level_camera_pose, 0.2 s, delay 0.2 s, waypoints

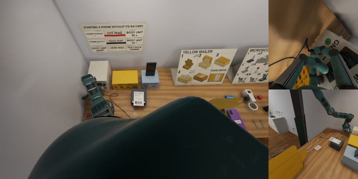R -282 814 418, -1 88 47, -3 -47 88, 19, tips 0 29 104, 11 6 150, -11 6 151. Base. Head -42 62. Camera 861, 0 88 47, 100 0 0
R429703355499588547497453588019t500500500i500500500m500500500 B500500500 E500500

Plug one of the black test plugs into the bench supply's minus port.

R430704355498586552497448586005i489494493m511493494 E501500
